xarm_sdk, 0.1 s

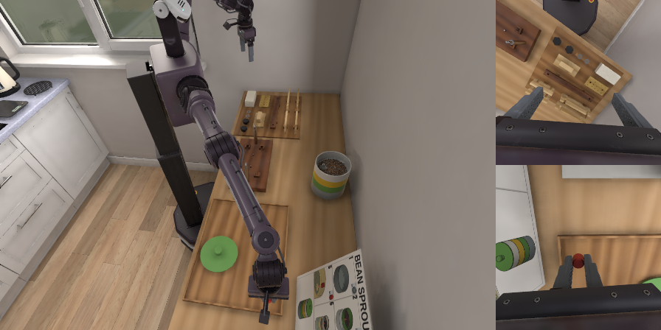R 99 -862 84, 0 0 -100, -92 40 0, 17. L 383 107 385, 0 0 -100, 0 100 0, 110. Base. Camera 10 -1100 956, 18 66 -73, 94 -33 -7
right.set_servo_cartesian([99.1, -862.4, 83.6, 180.0, 0.0, -113.7])
right.set_gripper_position(134)
left.set_servo_cartesian([383.5, 107.3, 385.2, 179.9, -0.1, 180.0])
left.set_gripper_position(850)
base.move(0.0, 0.0, 0.0)

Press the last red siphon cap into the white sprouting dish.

right.set_servo_cartesian([99.2, -861.8, 92.0, 180.0, 0.0, -113.7])
right.set_gripper_position(0)
left.set_servo_cartesian([383.3, 108.1, 393.8, 179.9, 0.0, 180.0])
base.move(0.1, 0.1, 0.0)
